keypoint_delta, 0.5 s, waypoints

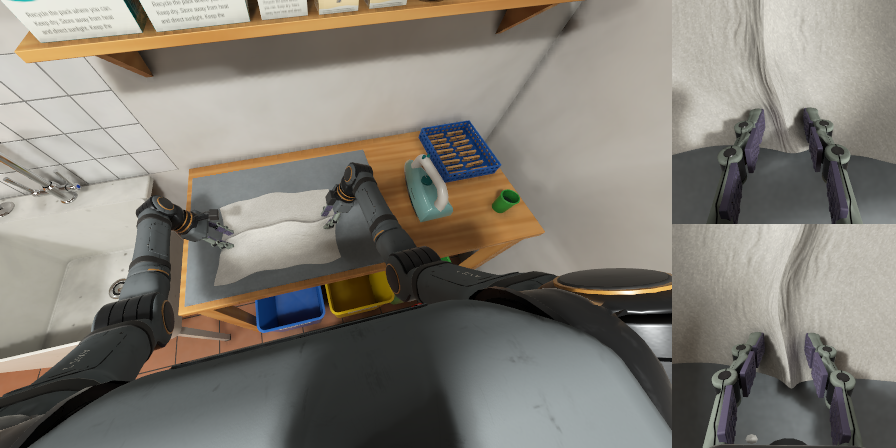R -31 739 419, -41 91 -9, -21 1 98, 44. L -362 739 344, 42 90 9, 21 0 -98, 39. Camera 760, 0 88 48, 100 0 0

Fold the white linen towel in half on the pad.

R500503497492500545510500458 L501502499495500518503500481
